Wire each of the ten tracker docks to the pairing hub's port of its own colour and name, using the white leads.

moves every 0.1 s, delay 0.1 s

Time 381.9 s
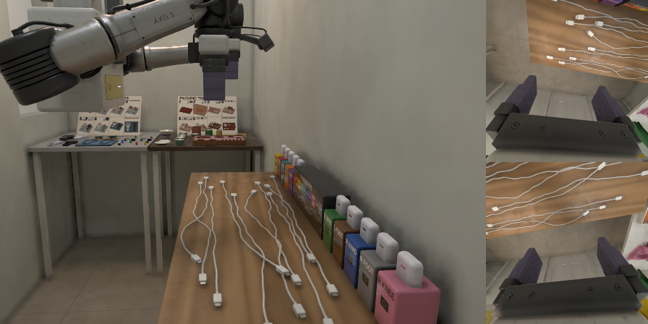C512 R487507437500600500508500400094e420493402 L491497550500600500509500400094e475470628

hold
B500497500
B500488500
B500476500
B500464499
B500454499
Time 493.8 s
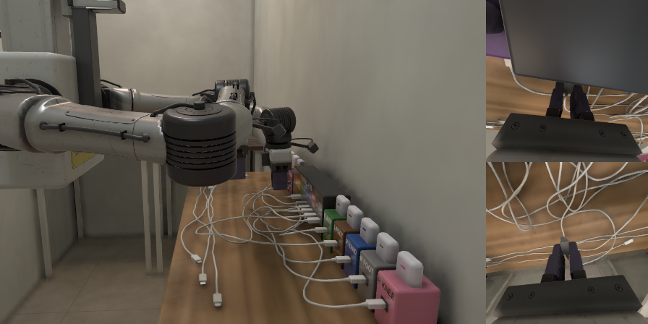C512 R497552462505600500507499400012e487519381 L527571502505600501508501400015e477519568

hold
R500500500
hold
hold
hold
R500500500500499500500 L502501499
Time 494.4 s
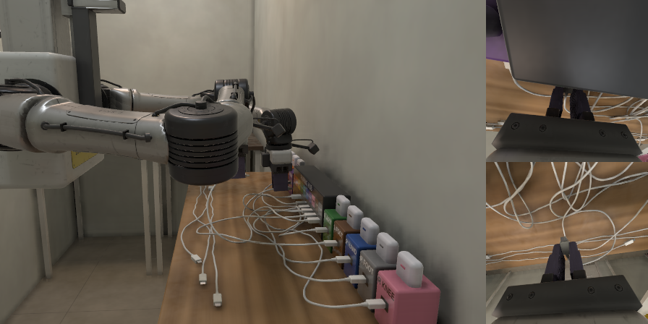C512 R497552462505600500507500400012e487519381 L527571502505600501508501400015e477519568

L505503498499499500500
L506504498
L506503499
L506502500
L506502500
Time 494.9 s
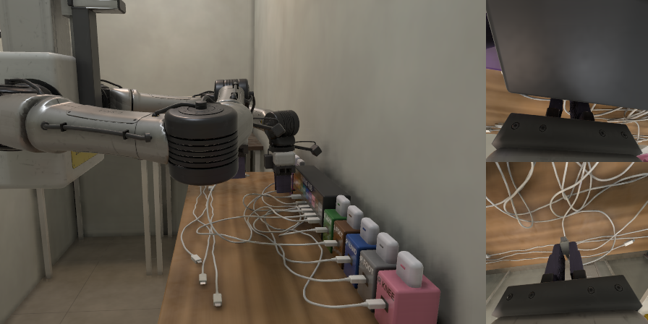C512 R497552462505600500508500400012e487519381 L529573501505600500509500400015e478520566

L505500500
L505499501
L507499501
L509499501
L509499501
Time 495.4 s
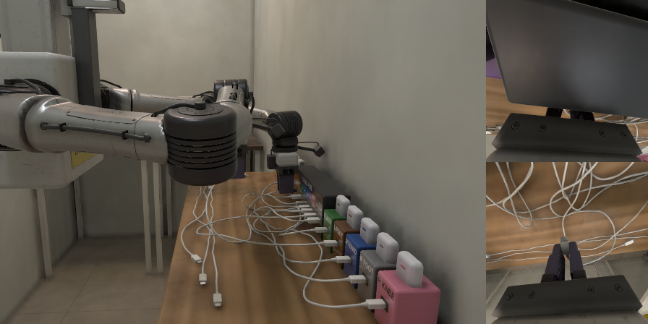C512 R497552462505600500508500400012e487519381 L531573502504600500509500400015e478520565

L509499501
hold
L506499500
L503500500
L499501500
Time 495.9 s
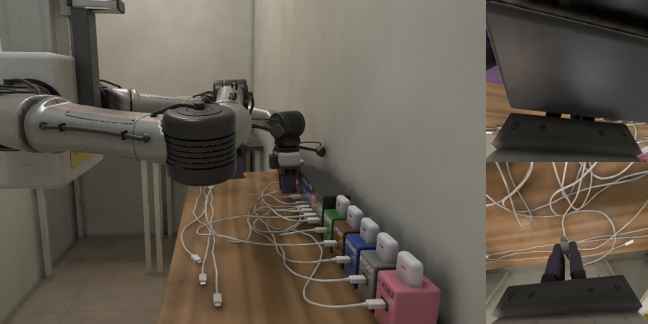C512 R496552462505600500508500400012e487519381 L532573502504600500509500400015e478520565

hold
hold
hold
hold
L499500500500500501514
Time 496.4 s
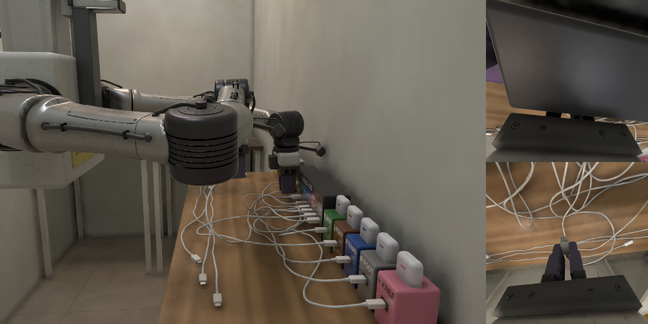C512 R497552462505600500508500400012e487519381 L532573502506600500509500400015e478520565

L499500500500500501506
L499500500500500500500
hold
L499501500
L500500500
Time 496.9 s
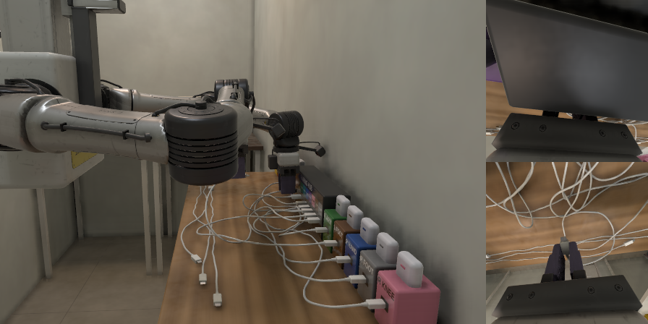C512 R497552462505600500508500400012e487519381 L532573502505600500509500400021e478520566

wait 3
L500499500
L500497500
L499491500
L498484500
L495478501500497500500
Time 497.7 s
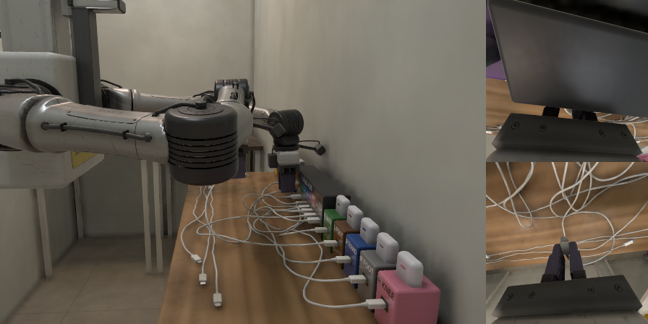C512 R497552462505600500508500400012e487519381 L531570502505600500509500400021e478518566

L492474504500494500519
L486476509500489500500
L482482514500484500500
L480489519500482500500
L479495520500482501500
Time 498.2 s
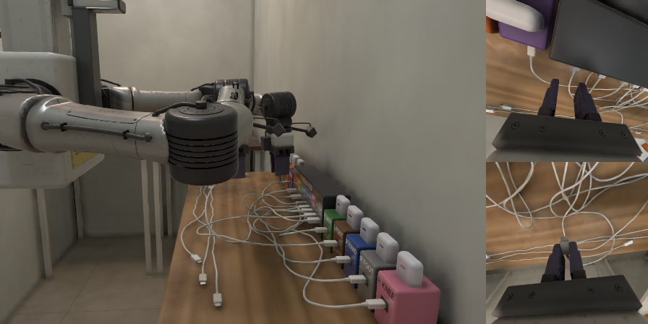C512 R497552462505600500508500400012e487519381 L525559506506600501528500404037e474513574

L478498521500482501500
L479499520500481500500
L479499520500481500500
R501500501 L479499521500482501500
R504501508 L478498521500482501500
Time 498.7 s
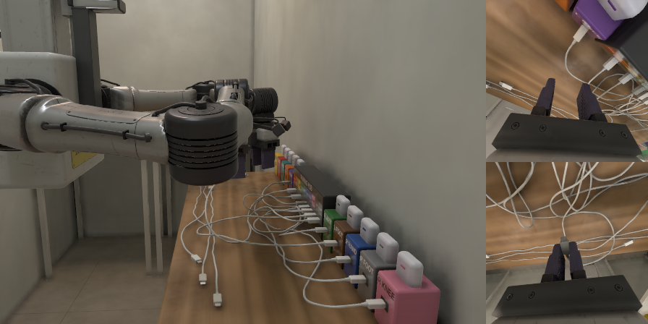C512 R497552462505600500508500400012e487519381 L513558517505600503558500419040e467513587

R507502517 L478499521500481500500
R511503528 L479500521500481500500
R515504536 L479501521500482501500
R520505544 L478500521500482501500
R523505548 L477500522500481500500e480497520
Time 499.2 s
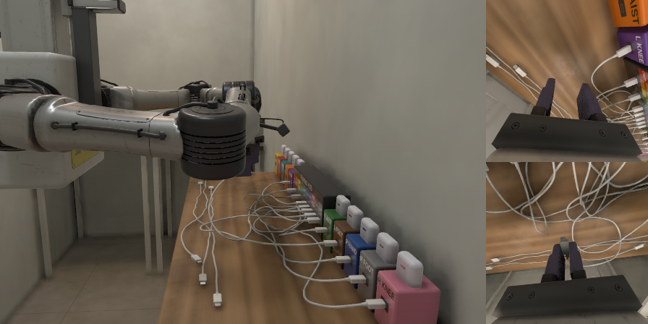C512 R503553475504600500508500400012e491520397 L502558528503600504582500443040e458513598

R524504550 L477500522500481500500
R524504549 L478499521500482500500
R521504544 L478499521500482500500
R517503536 L477500521500481500500
R512501527 L477501520500481501500
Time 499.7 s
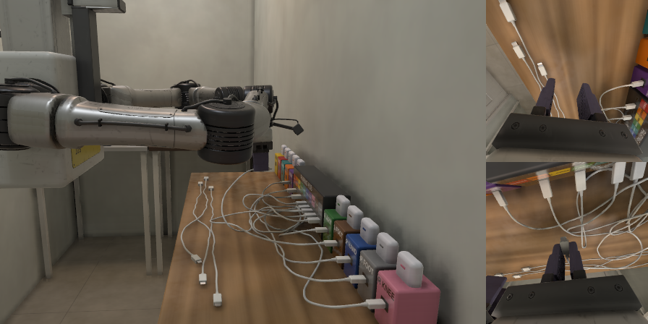C512 R514556500504600500508500400012e493520422 L490557540502600505597499474040e445513609

R508501518 L478502520500482501500
R504500509 L479502520500483500500
L479502520500484500500
L481502517500488500500
R500500500 L485502513500493501500
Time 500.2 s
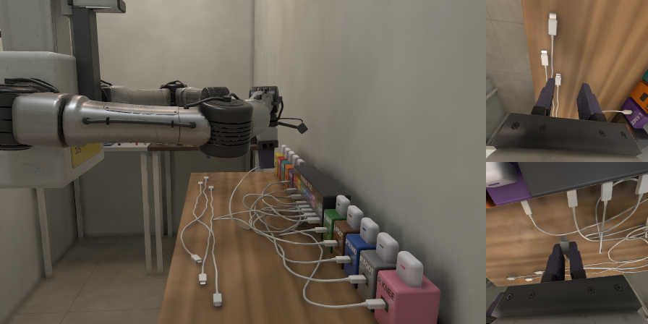C512 R517556506505600500508500400012e492519428 L478558550500600505600499506040e432513617

L492501507500497501500
hold
hold
hold
B500501500
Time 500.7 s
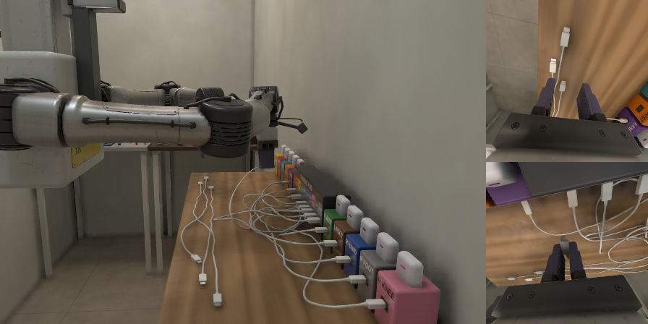C512 R517556506505600500508500400012e492519428 L475559553499600505599500510040e429514618

L500500501 B500509500
B500524500
B500539500
B500550500
L500499504 B499554500
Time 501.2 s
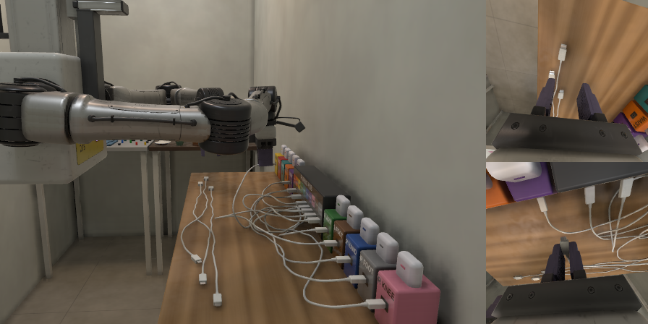C512 R516556521505600500508500400012e491519442 L474559567499600505599500510040e428514632

B499551499
B500541499
B501525500
B500509500
hold
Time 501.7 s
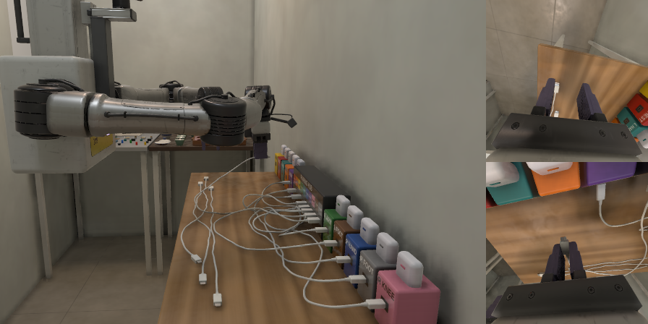C512 R515556540505600500508500400012e490519461 L473558587499600505599500510040e426514651

hold
hold
hold
hold
hold
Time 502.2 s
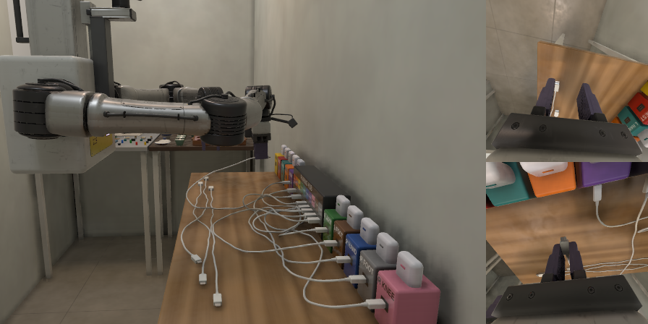C512 R515556538505600500508500400012e490519460 L472559585499600505599500510040e427514650

hold
hold
hold
hold
R504506501
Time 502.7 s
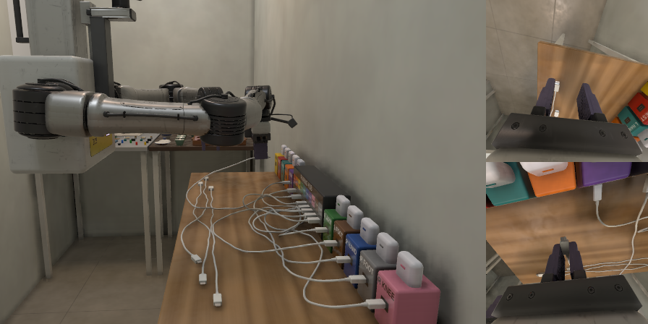C512 R514556538505600500508500400012e490519460 L472559585499600505599500510040e427514650

R509512502
R513520502
R516524501
R516525500
R514521501
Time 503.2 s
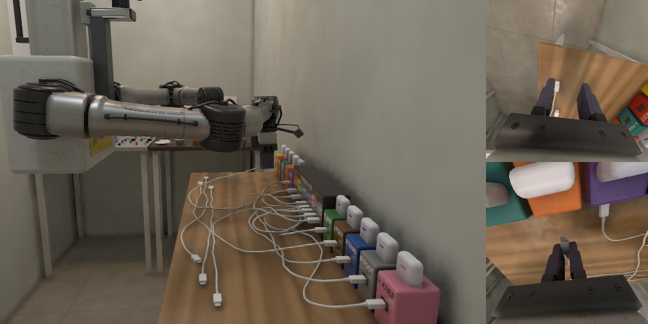C512 R521566539505600500508500400012e489524463 L472559585499600505599500510040e427514650

R509515501
R506508501
R503503500
R501501500
hold
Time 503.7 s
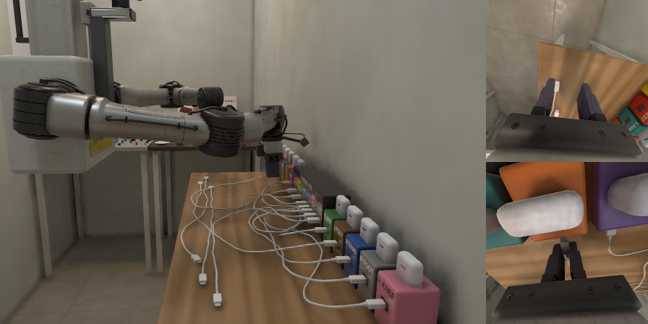C512 R524570539505600500508500400012e488526465 L472559585499600505599500510040e427514650

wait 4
R503501500
R506502500
R507503501
R506503501
R506503501
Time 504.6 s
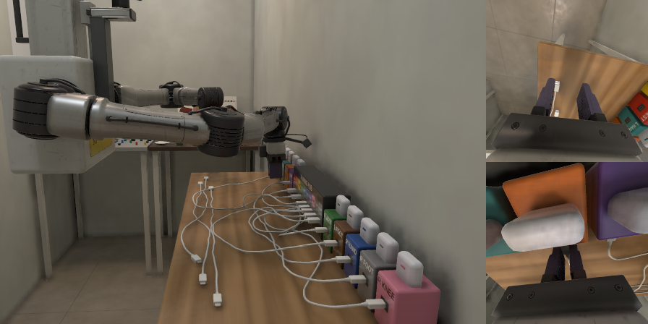C512 R527572540505600500508500400012e488527466 L472559585499600505599500510040e427514650

R505502501
R505500500
R506500500
R507499500
R508499501
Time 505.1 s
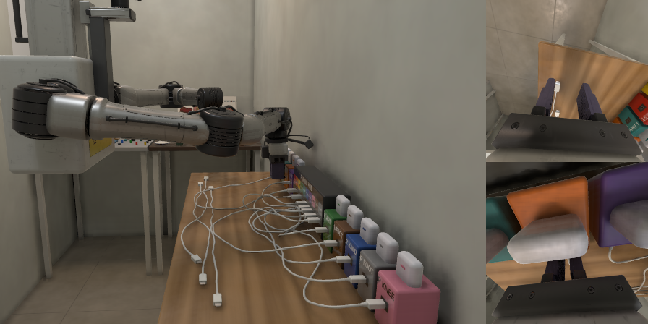C512 R528572540504600500508500400012e487527468 L472559585499600505599500510040e427514650

R509499501
R509499501
hold
hold
R504499501
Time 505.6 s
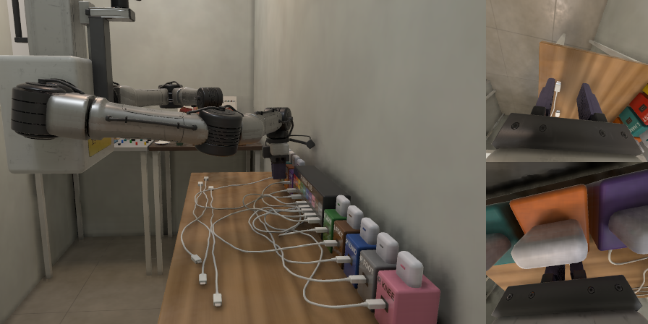C512 R529572540505600500508500400012e487526468 L472559585499600505599501510040e427514650

R500500501
hold
R499500501
hold
hold
R499500501500500500514 L500500498
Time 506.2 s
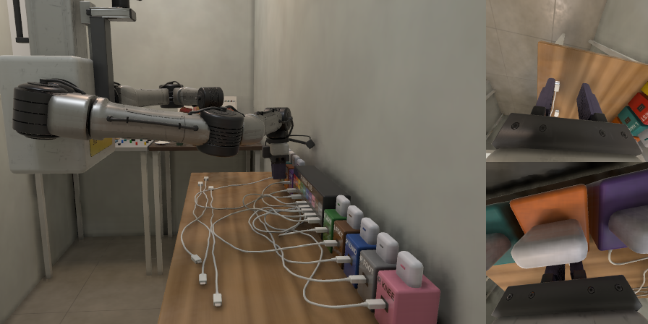C512 R529572540505600500508500400012e487527468 L472559585499600505599500510040e427514650

R499500501500500500508 L500500496
L501501493
L501501491
R500499500 L501500489
R500497500 L500500489
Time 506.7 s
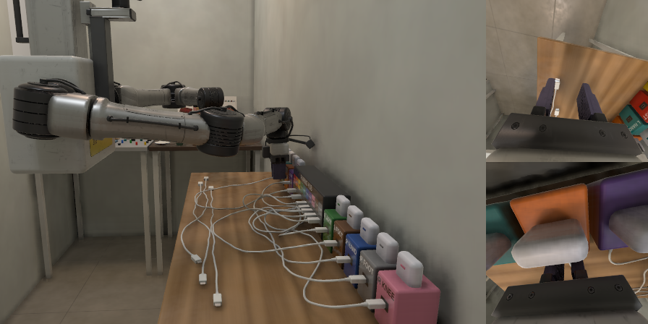C512 R529572540505600500508500400020e487527468 L473559582499600505599500510040e430514648

R500490499 L501501487
R498483498500501500520 L501501485
R495475494500503500500e503486489 L501501482
R492471487500505500500e505483482 L501501481
R489474471500509500500e506488465 L501501479
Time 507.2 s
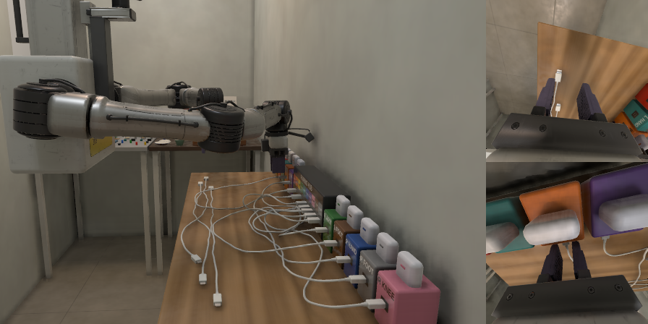C512 R527563538505600500505500400020e489521464 L473559574499600505599500510040e438514644

R487482457500513500500e505495451 L502501478
R486491448500514501500 L501501477
R486497445500515501500 L501501477
R487500444500515501500 L502500478
R487500444500515501500 L503500478
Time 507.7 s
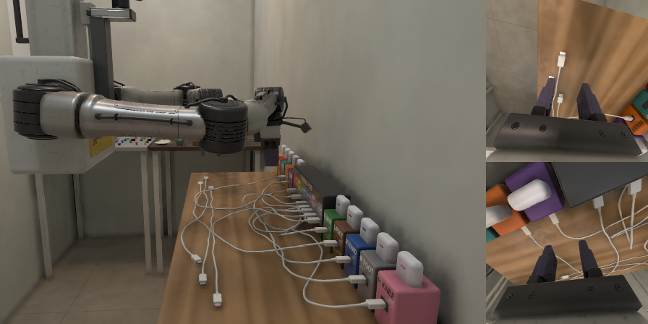C512 R520557514505600499481500402040e489522436 L474560562499600505599500510040e449515636

R487501444500515501500e488501445 L503501477
R487503444499515500500 L502501476
R487503445499515500500 L501502477e518497481
R486502446500515501500 L501503478
R486501446500515501500 L501504479
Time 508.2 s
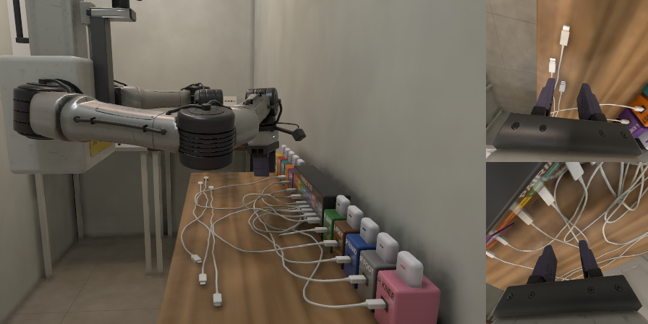C512 R514557485505600498456500410040e481523408 L475560550499600505599500510040e458514626

R487500446500515501500 L501505479
R488499447500515501500 L502506481
R489499447500515500500 L502506483
R489500448499515500500 L502506485
R489501448499515500500e465495462 L501507486
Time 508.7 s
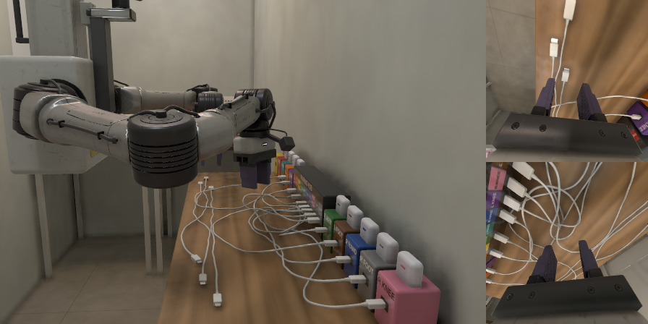C512 R508557457504600497433501426040e466523385 L476563540499600505599500510040e465517617

R489500448500515500500e463492464 L500507488
R488499447500515500500 L500506490
R487500447500514501500 L501505492
R487500447500514501500 L501504494
R487501447500515500500 L501504496
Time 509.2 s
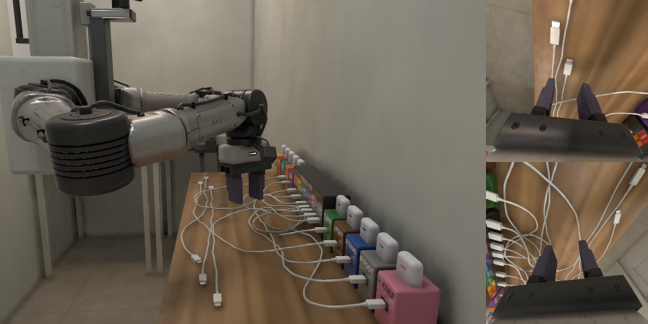C512 R501557429503600496415500447040e445520367 L477566534499600505599500510040e468519613

R487501446500515500500 L500503497
R487502446500515500500 L499502498
R487504448499515500500 L500502499
R489510452499515500500
R490516457500514500500 L500500500
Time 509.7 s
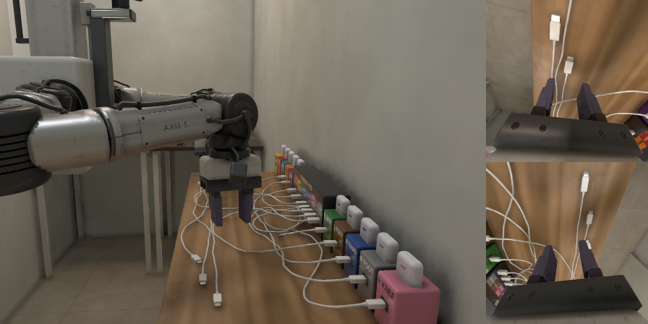C512 R495558400502600495404500472040e424517358 L477568533499600505599500510040e469520612

R493518467500513500500
R495516475500511500500
R497512484500507500500
R498507491
R499503497
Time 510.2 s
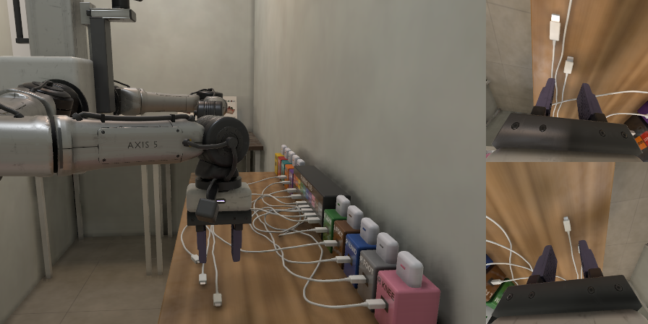C512 R492566386500600496400500491040e416516356 L477568533499600505599500510040e469519612

R500501499
hold
hold
hold
R500506499499500500482 L501506500499500500485
R499512498 L501512501498500499500
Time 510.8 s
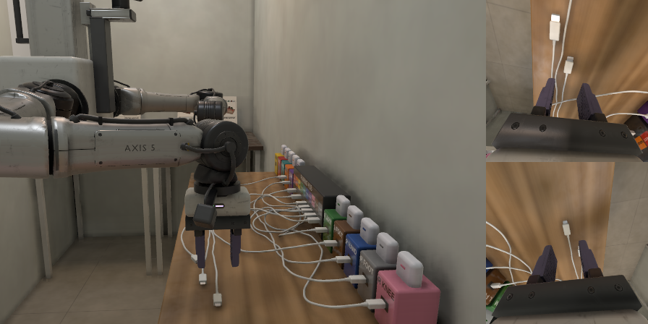C512 R492568385501600495400500491040e416516356 L477569533499600504600500510040e468520612

R499520498 L500519502497500499500
R499524498 L499522502497500500500
R499524498 L499522502498500500500
R500521499 L500518501
R500515500 L500513500
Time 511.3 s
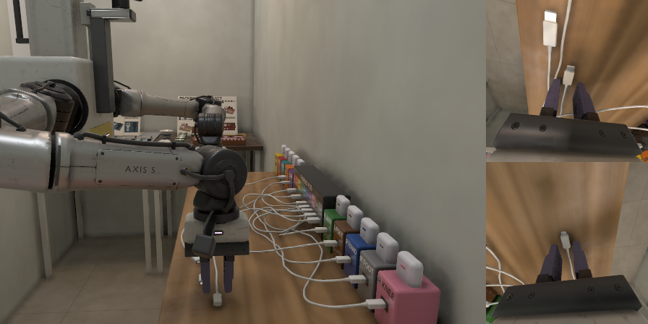C512 R491579384500600495400500491022e417518356 L477579534500600500599500510025e466527614

R500509501 L500508499
L500504499
hold
hold
R500501500500500500478 L501500501500500500475
hold
